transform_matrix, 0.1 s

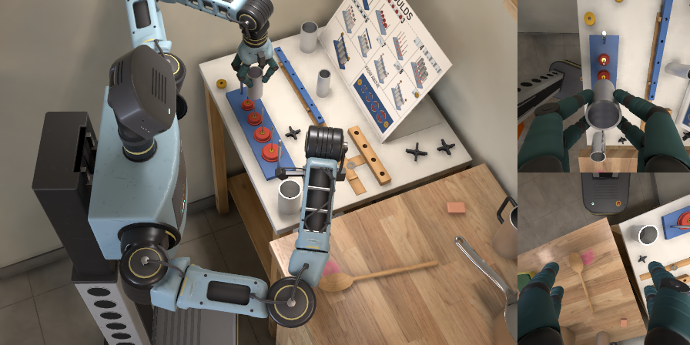R 411 -17 251, 0 0 -100, 0 100 0, 112, tips 19 -66 131, 19 66 131, -19 66 131, -19 -66 131. L 283 378 204, 0 0 -100, 93 36 0, 23, tips 19 19 130, 19 -20 131, -19 -20 131, -19 19 131. Base. Camera 271 -752 1550, 1 53 -85, 100 -1 0
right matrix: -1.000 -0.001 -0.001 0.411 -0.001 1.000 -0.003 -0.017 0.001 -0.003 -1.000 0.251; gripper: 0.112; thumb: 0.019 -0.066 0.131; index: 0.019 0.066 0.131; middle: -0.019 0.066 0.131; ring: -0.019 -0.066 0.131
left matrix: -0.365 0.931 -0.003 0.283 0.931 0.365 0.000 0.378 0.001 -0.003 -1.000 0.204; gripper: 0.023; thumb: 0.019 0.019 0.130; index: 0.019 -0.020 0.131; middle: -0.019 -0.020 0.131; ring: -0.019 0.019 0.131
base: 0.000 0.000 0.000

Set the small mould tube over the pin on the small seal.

right matrix: -1.000 -0.001 0.000 0.411 -0.001 1.000 -0.002 -0.017 0.000 -0.002 -1.000 0.251
left matrix: -0.364 0.931 0.000 0.283 0.931 0.364 0.001 0.377 0.001 0.000 -1.000 0.150; gripper: 0.008; thumb: 0.019 0.017 0.131; index: 0.019 -0.016 0.130; middle: -0.019 -0.016 0.130; ring: -0.019 0.015 0.130
